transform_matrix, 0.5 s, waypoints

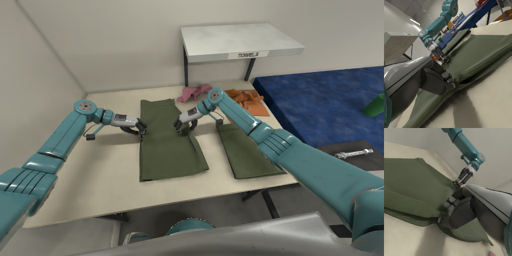R 536 -30 32, 0 21 -98, -1 98 21, 29, tips 15 25 124, 21 69 125, 4 69 125. L 536 169 44, 0 -31 -95, -2 95 -31, 0, tips 17 -42 123, 22 -54 125, 4 -50 123. Base. Head -8 52. Camera 143 -10 556, 61 -8 -79, -14 -99 0
right matrix: -1.000 -0.012 0.000 0.536 -0.011 0.978 0.209 -0.030 -0.002 0.209 -0.978 0.032; gripper: 0.029; thumb: 0.015 0.025 0.124; index: 0.021 0.069 0.125; middle: 0.004 0.069 0.125
left matrix: -1.000 -0.016 0.003 0.536 -0.016 0.950 -0.311 0.169 0.002 -0.311 -0.950 0.044; gripper: 0.000; thumb: 0.017 -0.042 0.123; index: 0.022 -0.054 0.125; middle: 0.004 -0.050 0.123
base: 0.000 0.000 0.000
head: -0.139 0.909

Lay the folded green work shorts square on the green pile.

right matrix: -0.996 0.093 0.011 0.536 0.093 0.984 0.152 -0.035 0.003 0.152 -0.988 0.051; gripper: 0.054; thumb: 0.015 0.012 0.125; index: 0.021 0.081 0.125; middle: 0.004 0.081 0.125
left matrix: -1.000 -0.016 0.004 0.536 -0.017 0.950 -0.311 0.169 0.002 -0.311 -0.950 0.044; thumb: 0.021 -0.076 0.103; index: 0.019 -0.029 0.112; middle: 0.005 -0.043 0.119
